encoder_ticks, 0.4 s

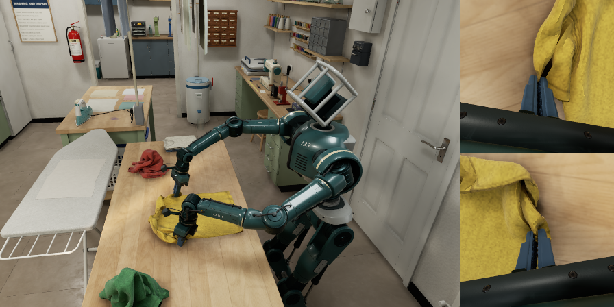R joints 89 17 -110 49 100 -59 12, 662 -148 904, 25 9 -96, 35 -94 0, 5. L joints 67 22 -61 55 62 -78 -4, 649 182 898, 23 -13 -96, -50 -86 0, 3. Torso joints 420. Base. Camera 639 1154 1790, -16 -88 -46, -99 17 2
3061,2236,793,2608,3182,1377,2181,5,2813,2296,1359,2671,2754,1158,2005,3,420,0,0,2048

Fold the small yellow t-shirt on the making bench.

3065,2289,817,2635,3183,1395,2108,6,2824,2309,1376,2665,2770,1168,1957,0,420,0,0,2048
